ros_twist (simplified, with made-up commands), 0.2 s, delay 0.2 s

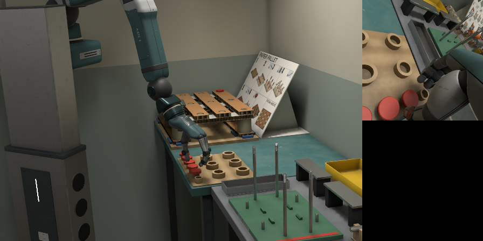R -38 -547 48, 1 0 -100, -21 -98 -1, 46, tips 15 16 124, 21 77 125, 4 78 125. Base. Camera -1341 -1272 563, 83 49 -25, 49 -87 -6

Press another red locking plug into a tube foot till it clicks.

twist: {linear: {x: -0.001, y: -0.002, z: 0.004}, angular: {x: 0.01, y: 0.01, z: -0.01}}
gripper: {position: 0.047}
thumb: {thumb_x: 0.000, thumb_y: 0.000, thumb_z: 0.000}
index: {index_x: 0.000, index_y: 0.000, index_z: 0.000}
middle: {middle_x: 0.000, middle_y: 0.000, middle_z: 0.000}
cmd_vel: {linear: {x: 0.000, y: 0.000}, angular: {z: 0.00}}
